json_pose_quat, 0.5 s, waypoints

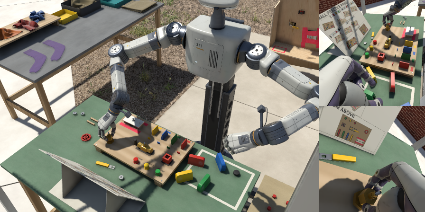R 605 -296 918, 0 0 -100, 94 -35 -1, 21, tips 14 28 124, 24 65 125, 6 63 125, -11 42 56, -22 42 51. L 469 301 1100, -38 -32 -87, -65 76 0, 14, tips 15 -26 125, 15 -67 126, 7 -43 74, -10 -40 66, -21 -39 59. Base. Camera 1294 532 2013, -61 -44 -65, -57 82 -3
{"right": {"position": [0.605, -0.296, 0.918], "rotation": [0.003, -0.820, -0.572, 0.001], "gripper": 0.021, "thumb": [0.014, 0.028, 0.124], "index": [0.024, 0.065, 0.125], "middle": [0.006, 0.063, 0.125], "ring": [-0.011, 0.042, 0.056], "little": [-0.022, 0.042, 0.051]}, "left": {"position": [0.469, 0.301, 1.100], "rotation": [0.240, 0.333, -0.908, 0.089], "gripper": 0.014, "thumb": [0.015, -0.026, 0.125], "index": [0.015, -0.067, 0.126], "middle": [0.007, -0.043, 0.074], "ring": [-0.010, -0.040, 0.066], "little": [-0.021, -0.039, 0.059]}, "base": [0.000, 0.000, 0.000]}

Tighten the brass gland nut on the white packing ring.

{"right": {"position": [0.607, -0.295, 0.916], "rotation": [-0.001, -0.996, -0.085, 0.000], "gripper": 0.006, "thumb": [0.019, 0.041, 0.121], "index": [0.022, 0.056, 0.122], "middle": [0.006, 0.059, 0.122], "ring": [-0.011, 0.043, 0.056], "little": [-0.021, 0.041, 0.051]}, "left": {"position": [0.470, 0.301, 1.100], "rotation": [0.245, 0.327, -0.909, 0.086], "middle": [0.006, -0.043, 0.074], "little": [-0.022, -0.039, 0.059]}}
